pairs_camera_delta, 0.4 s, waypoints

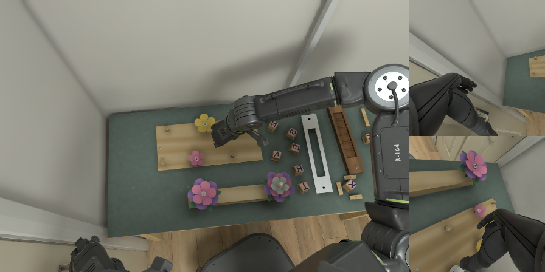R 74 4 922, 25 0 97, -85 49 22, 43, tips 12 2 104, 12 77 105, 5 37 62, -8 34 55, -17 33 50. L -168 222 548, 0 37 93, 77 59 -24, 81, tips 13 10 103, 18 -89 104, 3 -90 105, -11 -90 102, -24 -88 86. Base. Camera 979, 0 -37 -93

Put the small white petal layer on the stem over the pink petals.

R: position x=+22 y=-42 z=+42 rotation rx=+4.1 ry=-0.1 rz=-27.6 thumb thumb_x=+0 thumb_y=-1 thumb_z=+0 index index_x=+0 index_y=+0 index_z=+0 middle middle_x=+0 middle_y=+0 middle_z=+0 little little_x=+0 little_y=+0 little_z=+0 | L: position x=+0 y=+0 z=+0 | base forward=+0 left=+0 turn_left=+0.0
